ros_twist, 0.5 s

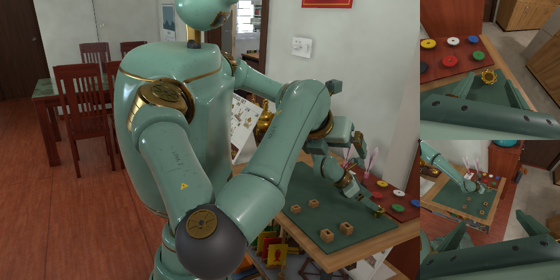R 409 -107 416, 38 62 -69, 92 -35 20, 110. L 605 248 76, 81 10 -58, 13 -99 0, 68. Base. Camera 327 -772 720, -27 87 -41, 96 29 -1

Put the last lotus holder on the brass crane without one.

right_twist: {linear: {x: 0.000, y: 0.000, z: 0.000}, angular: {x: 0.00, y: 0.00, z: 0.00}}
right_gripper: {position: 0.110}
left_twist: {linear: {x: 0.016, y: 0.003, z: -0.024}, angular: {x: 0.00, y: 0.00, z: 0.00}}
left_gripper: {position: 0.068}
cmd_vel: {linear: {x: 0.000, y: 0.000}, angular: {z: 0.000}}
